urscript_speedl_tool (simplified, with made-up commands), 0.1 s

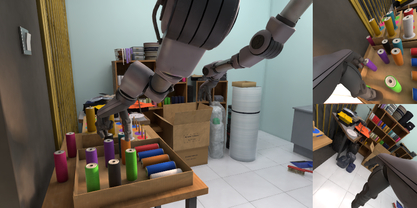R 280 237 1184, 0 100 0, -31 0 95, 96, tips 15 -12 123, 26 105 124, 5 106 125, -16 106 122, -40 102 103. L -141 236 640, -1 100 0, 90 1 -43, 76, tips 15 -1 124, 25 -92 125, 5 -92 125, -11 -40 66, -27 -38 60. Base. Camera 420, 0 20 98, 100 2 0

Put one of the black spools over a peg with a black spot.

right: speedl(in_tool([0.000, 0.000, 0.000, 0.00, 0.00, 0.00]), a=5)
right: rq_move(0)
right: set_thumb([0.000, 0.000, 0.000])
right: set_index([0.000, 0.000, 0.000])
right: set_middle([0.000, 0.000, 0.000])
right: set_ring([0.000, 0.000, 0.000])
right: set_little([0.000, 0.000, 0.000])
left: speedl(in_tool([-0.138, 0.075, 0.113, 0.00, 0.00, 0.00]), a=5)
left: rq_move(54)
left: set_thumb([0.000, 0.000, 0.000])
left: set_index([0.000, 0.000, 0.000])
left: set_middle([0.000, 0.000, 0.000])
left: set_ring([0.000, 0.000, 0.000])
left: set_little([0.000, 0.000, 0.000])
set_base([0.000, 0.000, 0.00])
